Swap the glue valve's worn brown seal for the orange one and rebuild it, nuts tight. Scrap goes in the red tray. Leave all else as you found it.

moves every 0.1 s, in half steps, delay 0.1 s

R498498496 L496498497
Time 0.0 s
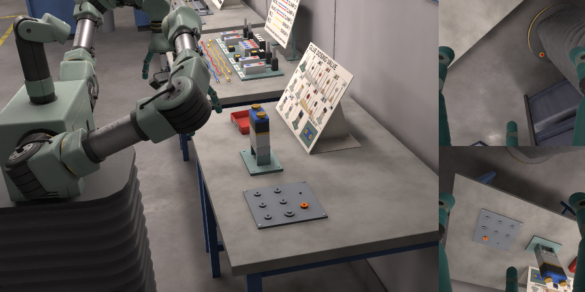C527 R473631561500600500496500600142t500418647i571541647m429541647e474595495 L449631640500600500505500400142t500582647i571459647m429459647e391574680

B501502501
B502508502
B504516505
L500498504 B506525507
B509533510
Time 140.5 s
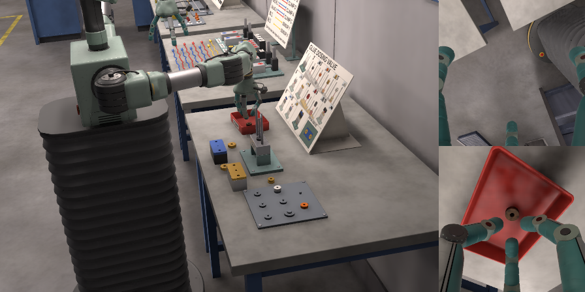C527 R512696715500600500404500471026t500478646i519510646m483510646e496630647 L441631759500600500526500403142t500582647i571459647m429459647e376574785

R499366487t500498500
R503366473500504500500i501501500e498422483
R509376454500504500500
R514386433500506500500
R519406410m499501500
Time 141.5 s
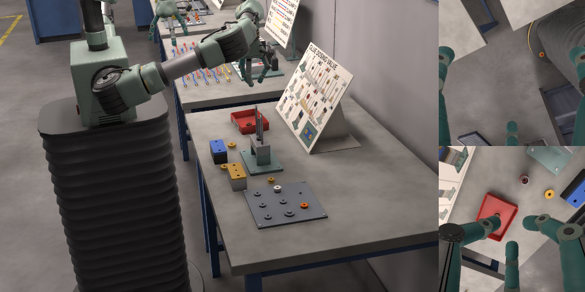C527 R518656687501600500402501478033t500476646i521512646m479513646e499602621 L441631759500600500526500403142t500582647i571459647m429459647e376574785

R527496367498506501500
R528498368498506501500
R529498366498506501500
R530498367500506500500
R529498366500506500500
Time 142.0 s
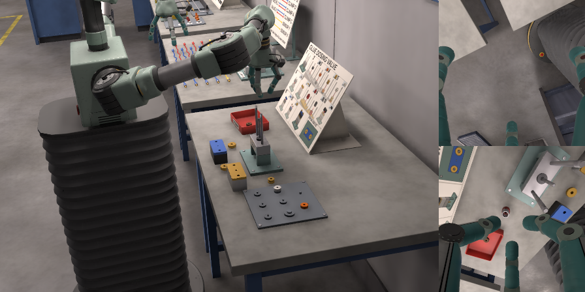C527 R525655658500600500401500483033t500476646i521512646m479513646e499601595 L441631759500600500526500403142t500582647i571459647m429459647e376574786

R530498367500506500500
R528498368498506501500
R528498368498506501500
R528498368500506500500
R530498367500506500500
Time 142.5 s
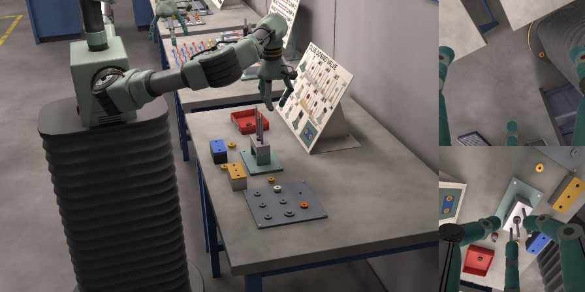C527 R531655629500600500401500487033t500476646i521512646m479513646e493602573 L441631759500600500526500403142t500582647i571459647m429459647e376574786

R530498367500506500500
R528498368497506499500
R528498368499506498500
R527502371499506498500
R528510375500506500500
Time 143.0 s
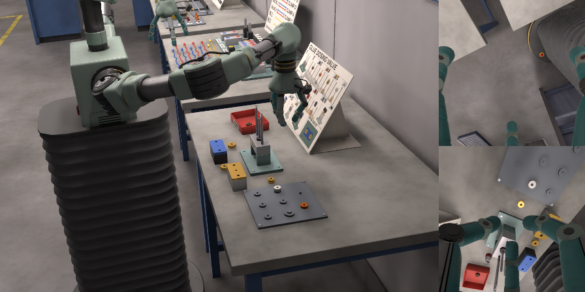C527 R538656601500600500400500492033t500476646i521512646m479513646e484604557 L442631759500600500526500403142t500582647i571459647m429459647e376574786

R525522384498506501500
R522534394
R520548407499504498500
R515560423499504498500
R512570439
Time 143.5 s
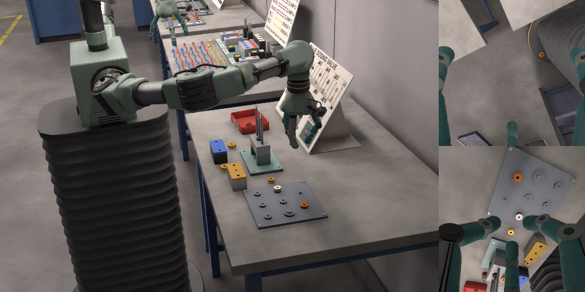C527 R544663577500600500400500496033t500476646i521512646m479513646e479608549 L442631759500600500526500403142t500582647i571459647m429459647e376574786

R509572454500504500500
R507574467
R504574477
R501572486499502498500
R499570494
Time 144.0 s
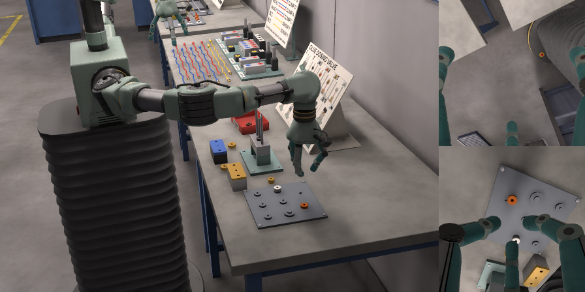C527 R546679568500600500400500498033t500476646i521512646m479513646e479617546 L442631759500600500526500403142t500582647i571459647m429459647e376574786

R498564496499502498500
R497554499
R497540499500502500500
R498522501
hold
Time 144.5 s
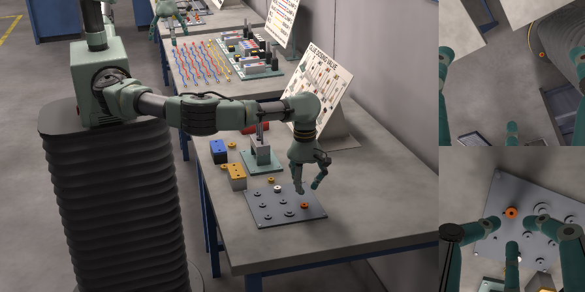C527 R546692567500600500400500499033t500476646i521512646m479513646e479623546 L442631759500600500526500403142t500582647i571459647m429459647e376574786

hold
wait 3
R496498502
R497498504
hold
hold
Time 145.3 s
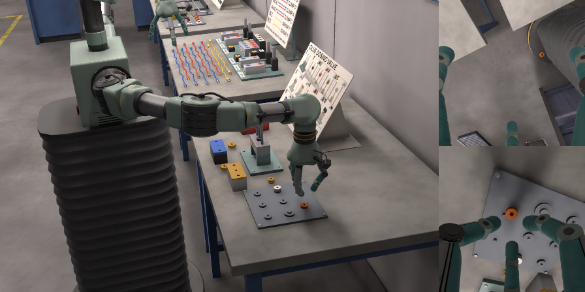C527 R546693567500600500400500500033t500476646i521512646m479513646e479624546 L442631759500600500526500403142t500582647i571459647m429459647e376574786

hold
R497506499500508500500
R497520499500516500500
R496542500500528500500
R496558502500534500500
R496560502499528498500
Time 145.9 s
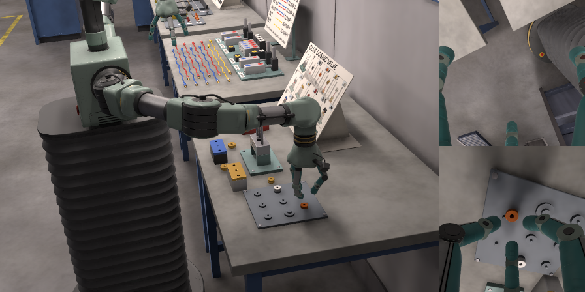C527 R546696567500600500400500508033t500476646i521512646m479513646e480626546 L442631759500600500526500403142t500582647i571459647m429459647e376574786

R498550501499516498500
R497534499
R497524499500502500500
hold
R496512500m500500501
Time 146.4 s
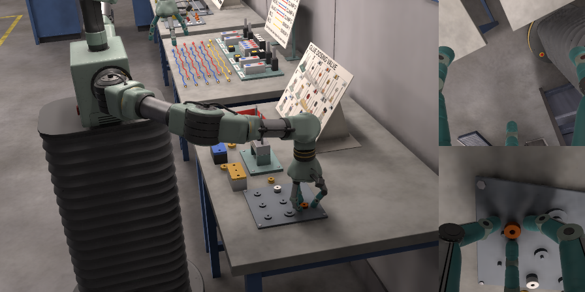C527 R546706568500600500402500520032t500476646i521512646m479513646e480631547 L442631759500600500526500403142t500582647i571459647m429459647e376574786

Rt500502500i498499500m501499500
Rt500505498i493497498m506497498
Rt500507498i491496497m507495497
Rm506496498
R495508498501500502500i497498499
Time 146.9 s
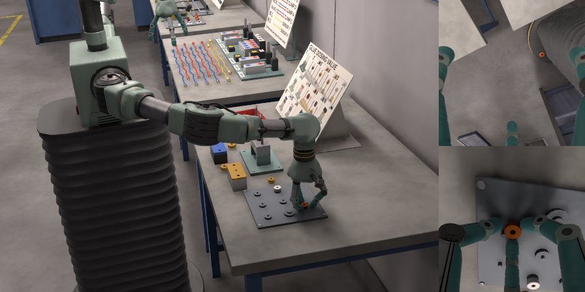C527 R546707568501600499402501521023t500480644i516510644m483510644e481631547 L441631759500600500526500403142t500582647i571459647m429459647e376574786

hold
hold
Rt500500501i498499500m501500500
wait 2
R496494500m502499500
R496482500
R496460500
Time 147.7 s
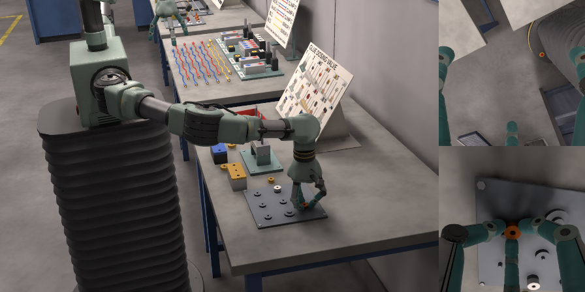C527 R546707568501600500402501521019t500482644i516509644m484509644e480631547 L441631759500600500526500403142t500582647i571459647m429459647e376574786

R497438499500498500500i499499500m501500500
R496412500500496500500
R496390500500492500500i498499500
R496374505500490500500
R496366509500488500500i499500500
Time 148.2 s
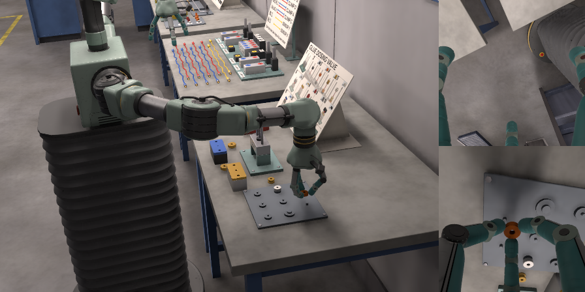C527 R546693567500600500402500519020t500482645i516508645m484508645e479625545 L441631759500600500526500403142t500582647i571459647m429459647e376574786

R491366521500488500500i498500499
R485370535500486500500t500501500i497499499m502499500
R477382558498486501500t500502500
R470396578498486501500
R463418598499486503500
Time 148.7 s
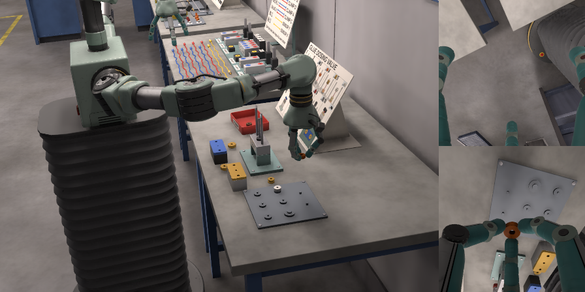C527 R544666573501600500400501509019t500482645i515509645m484508645e478612546 L442631759500600500526500403142t500582647i571459647m429459647e376574786

R457440613501484502500
R453464622501484502500
R452480624500484500500
R451492627500486500500
R451496627500486500500e533486552
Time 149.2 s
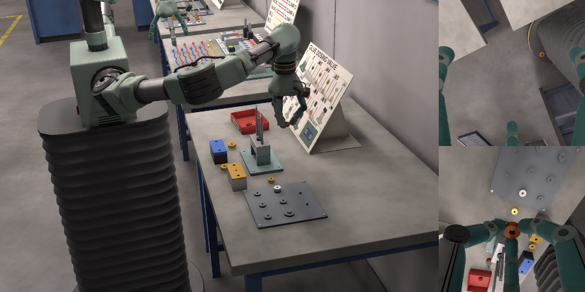C527 R535653597500600499400500498019t500483645i515509645m484508645e481605553 L442631759500600500526500403142t500582647i571459647m429459647e376574786

R451498627503486501500m503500499
R451500627503486501500
R451502627503488501500m503499499
R453508622500488500500t500502499i497498499
R459512604
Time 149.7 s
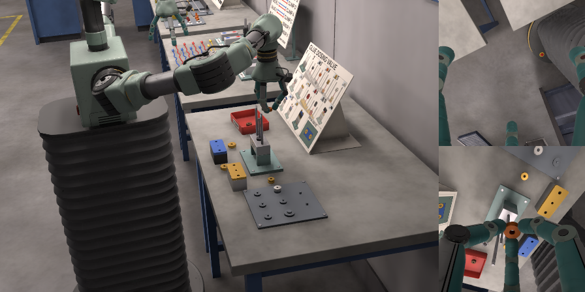C527 R525654625500600500401500487019t500483645i515509645m485509645e489602565 L441631759500600500526500403142t500582647i571459647m429459647e376574786

R467520582500494500500
R481530549503496501500t500502500
R489540522
R495542503
R496538497
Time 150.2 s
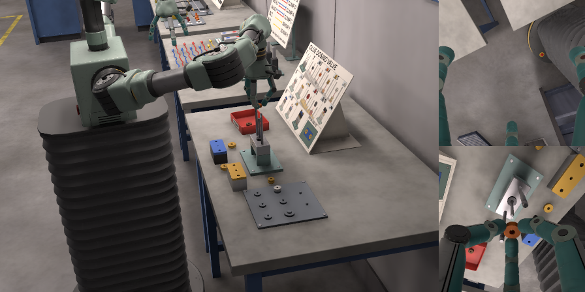C527 R519659642500600500402500482018t500483646i515508645m485509645e495605576 L441631759500600500526500403142t500582647i571459647m429459647e376574786

R498522496
R499510498
hold
Rt500502499
Ri496499499
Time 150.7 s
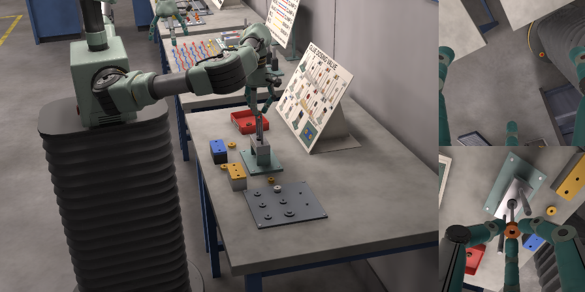C527 R519664642500600500402500482018t500483646i515509645m485509645e496608575 L441631759500600500526500403142t500582647i571459647m429459647e376574786

hold
hold
R498498496m504498498
Ri497498498
R498498496
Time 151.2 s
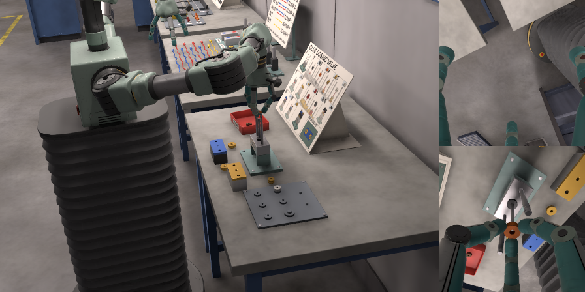C527 R519664642500600500402500482018t500483646i515509646m485509645e495608575 L441631759500600500526500403142t500582647i571459647m429459647e376574786

R498498496
Ri496498499
Rt500503499
hold
R497502499i496497498
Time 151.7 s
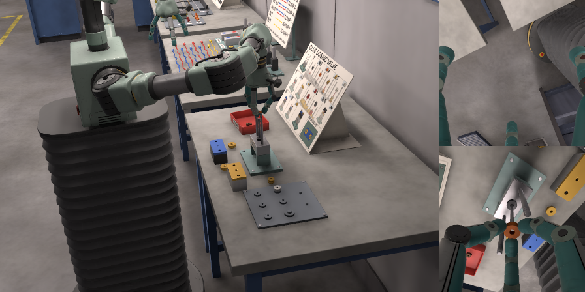C527 R519664641500600500402500482018t500483646i515509646m485508645e495608575 L441631759500600500526500403142t500582647i571459647m429459647e376574786

R497508499m504498498
R497514499i495497497
R497516499i495498498
R499516498
R499514498t500503498i496498498
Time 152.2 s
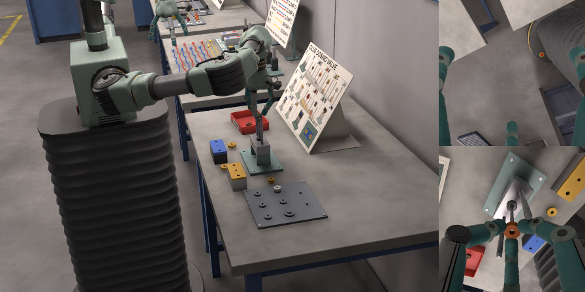C527 R519667642500600500402500482018t500483646i514508645m485508645e496610575 L441631759500600500526500403142t500582647i571459647m429459647e376574786

R499510498
hold
hold
hold
R497506499
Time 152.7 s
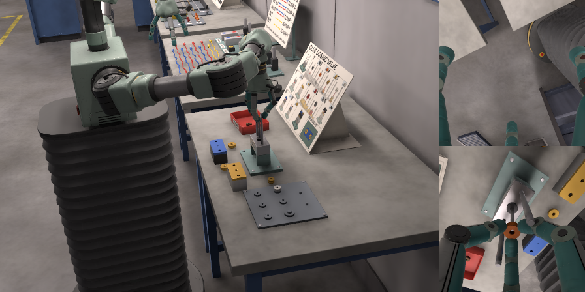C527 R519669642500600500402500482018t500484645i515509645m485508645e496611575 L442631759500600500526500403142t500582647i571459647m429459647e376574786

R497518499
R497538499
R497554499
R497566499
R497566499
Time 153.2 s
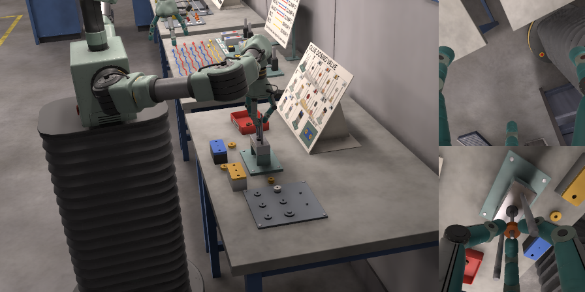C527 R519674642500600500402500482018t500484645i515509645m485508645e497614575 L441631759500600500526500403142t500582647i571459647m429459647e376574786

R496552497
R499536498
Ri495497498m504499499
hold
R497498499
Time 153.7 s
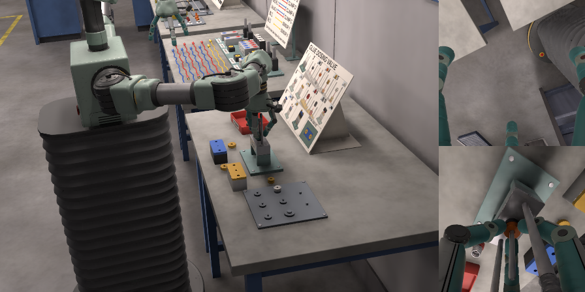C527 R519685642500600500402500482018t500484645i515509645m485508645e498621575 L442631759500600500526500403142t500582647i571459647m429459647e376574786

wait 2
Rt500502499i496498498m503499499
Rt500501500i498499499m501500500
Ri499500500
R499496498500498500500t500499500i501500500m499500500
R499488498t500498500i502501500m498501500
R499474498500500500500t500497500i503502500m497502500
R497444499t500496500i503502500m497502500
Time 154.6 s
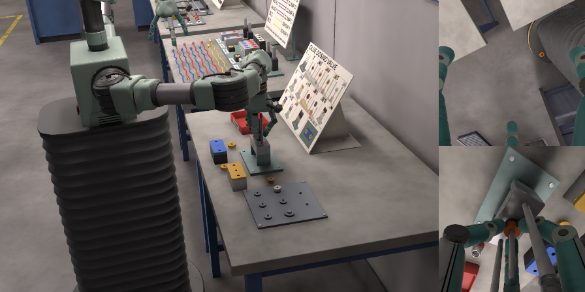C527 R519685642500600500402500482020t500482645i516509646m484509646e497621575 L441631759500600500526500403142t500582647i571459647m429459647e376574786

R497416499t500496500i503502500m497502500
R497392499t500496501i503502501m497502501
R499386498
R499396498t500498501i502501501m498501501
R499414494
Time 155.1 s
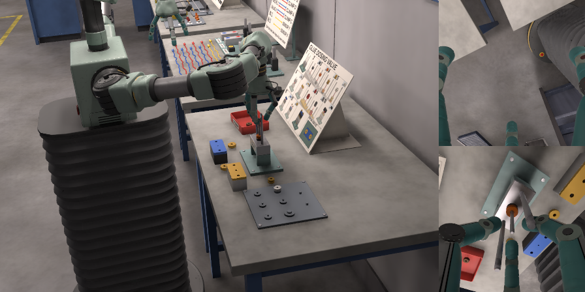C527 R519668642500600500402500482031t500476646i520512646m480512646e496611575 L441631759500600500526500403142t500582647i571459647m429459647e376574786

R501438477
R505456451
R512474418
R517486395
R520506386
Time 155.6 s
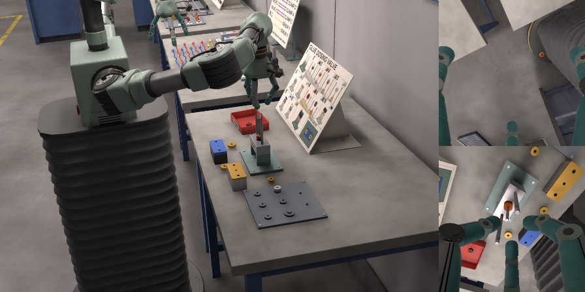C527 R520655635500600500402500482033t500476647i521512647m479512647e492603571 L442631759500600500526500403142t500582647i571459647m429459647e376574786

R517526393
R514552413
R510570435
R506580458
R502582471
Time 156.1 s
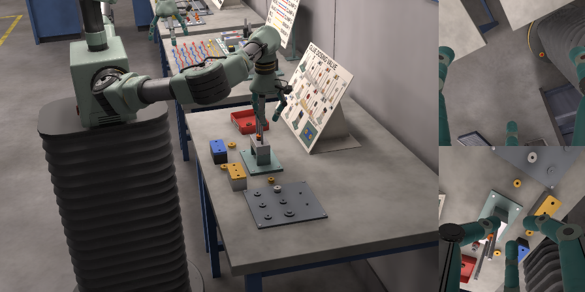C527 R524662614500600500402500482033t500476647i521512647m479512647e485608556 L441631759500600500526500403142t500582647i571459647m429459647e376574786

R501578481
R499576487
R498572492
R497570495
R499566498
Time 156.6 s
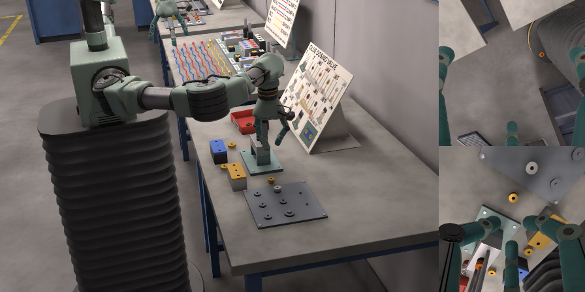C527 R525679610500600500402500482033t500476647i521512647m479512647e484618552 L442631759500600500526500403142t500582647i571459647m429459647e376574786

R497562499
R498552501
R497540499
hold
R497508499
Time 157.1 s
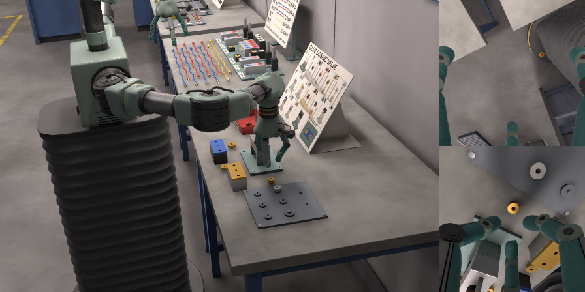C527 R525693609500600500402500482033t500476647i521512647m479512647e485624552 L442631759500600500526500403142t500582647i571459647m429459647e376574786

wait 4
R498496501
hold
hold
R499506498499508498500
R498516496499516498500
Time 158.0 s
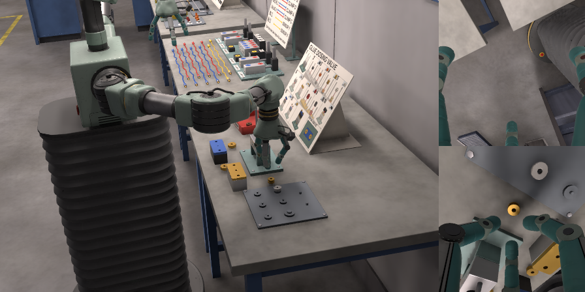C527 R525694610500600500402500482033t500476647i521512647m479512647e485625552 L442631759500600500526500403142t500582647i571459647m429459647e376574786

R499536494500530500500
R500550491500540500500
R500560491500536500500
R499556494500526500500
R498544496
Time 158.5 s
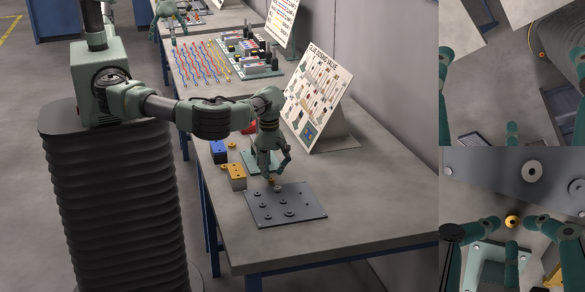C527 R525703608500600500400500505033t500476647i521512647m479512647e485630552 L442631759500600500526500403142t500582647i571459647m429459647e376574786

R497530499
R497516499
hold
Rt500499500
Rm499501500
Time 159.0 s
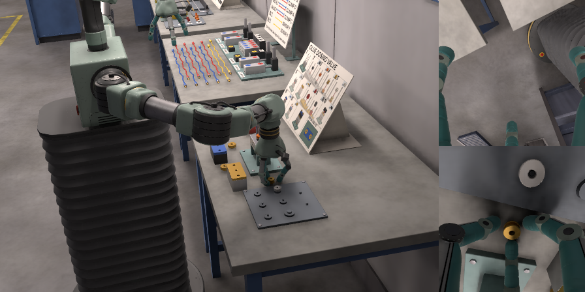C527 R525708608500600500400500509033t500475647i521512647m479512646e485633552 L441631759500600500526500403142t500582647i571459647m429459647e376574786

Ri501501500
Rt500504500i497498500m503499500
Rt500508500i493496500m507496500
Rt500503499i495497499m504498499
R497502499t500506497i490495496m509495496
Rt500506497i491495496m508495496
Rt500506499
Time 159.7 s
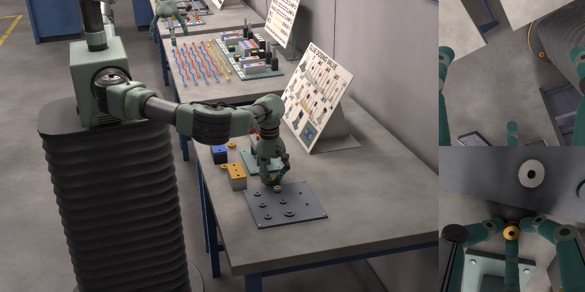C527 R525709608500600500400500509021t500481645i516509645m484509645e485634552 L441631759500600500526500403142t500582647i571459647m429459647e376574786

hold
hold
Rm505498499
Rt500504498
R497498499t500505498i494496498m506497498
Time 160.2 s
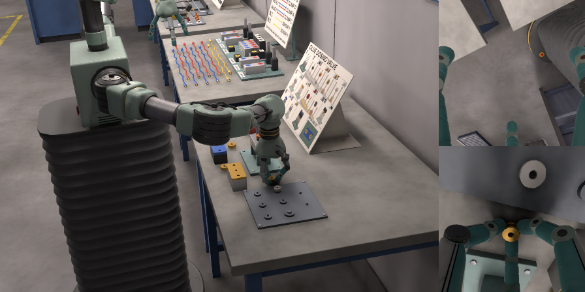C527 R525708608500600500400500509016t500483646i514508645m486508645e485634552 L441631759500600500526500403142t500582647i571459647m429459647e376574786

R497488499t500507497i492495497m508496496
R496474500i492495496m509495495e504482503
R497454499
R497436499500498500500
R497412499500494500500
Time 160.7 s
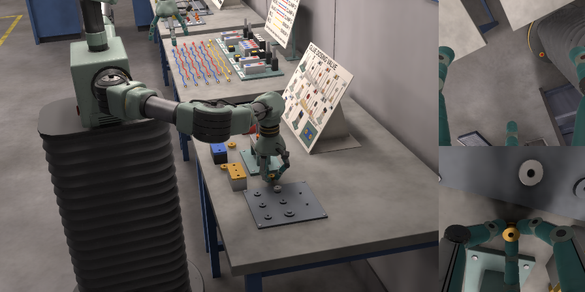C527 R525705608500600500400500508015t500483645i513508645m487507645e485631552 L442631759499600500526500403142t500582647i571459647m429459647e376575785

R498392501500492500500
R498378501500488500500
R497370504500488500500
R496368509500486500500
R494368519500486500500
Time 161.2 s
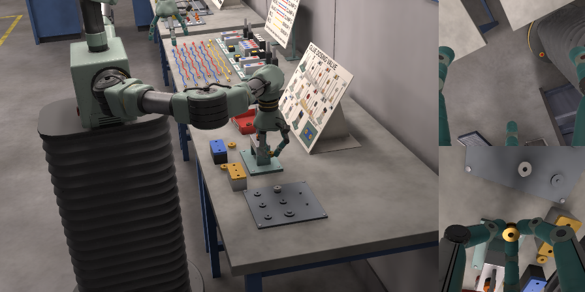C527 R525683608500600500400500502015t500483645i513508645m487507645e484620551 L442631759500600500526500403142t500582647i571459647m429459647e376575785

R491374534500486500500
R489384551500486500500
R484410575498486501500
R482438592498486501500
R478470610498488501500
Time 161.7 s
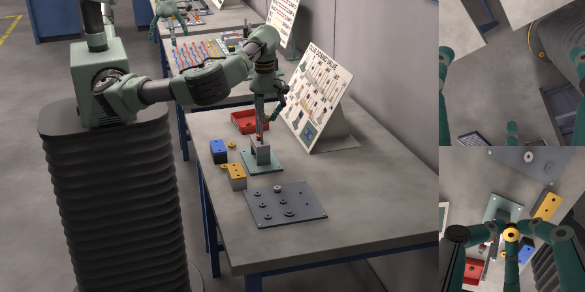C527 R524657617501600500400501491015t500483645i513508645m487507645e485606558 L441631759500600500526500403142t500582647i571459647m429459647e376575785

R478490614500488500500
R479510603500490500500
R481522579503492501500
R488538545
R494546519
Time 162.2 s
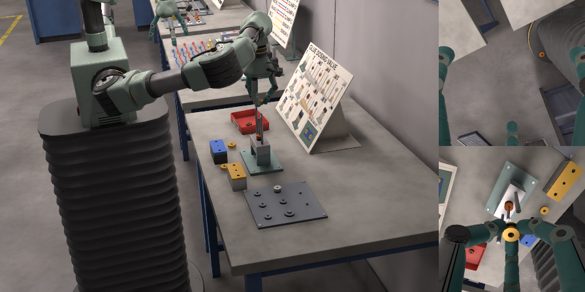C527 R520655639500600499401500483015t500483645i513508645m487507645e493603575 L442631759500600500526500403142t500582647i571459647m429459647e376575785

R497546504
R498538496
R498522496
hold
hold
